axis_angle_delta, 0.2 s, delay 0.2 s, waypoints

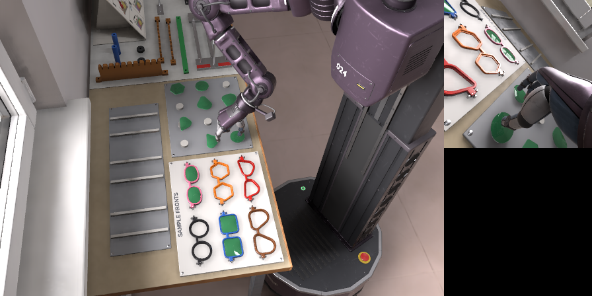R 293 -227 43, 2 -1 -100, 97 -23 3, 37, tips 12 5 104, 13 73 105, 6 37 63, -8 34 56, -18 33 50. Base. Camera 761 428 1119, -32 -48 -82, -83 55 1

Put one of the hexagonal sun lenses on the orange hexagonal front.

position: -6.5 -6.6 -0.8; rotation: 0.17 0.20 0.97 2.1; gripper: 3.7; thumb: 0.0 0.0 0.0; index: 0.0 0.0 0.0; middle: 0.0 0.0 0.0; ring: 0.0 0.0 0.0; little: 0.0 0.0 -0.1
base: 0.0 0.0 0.0
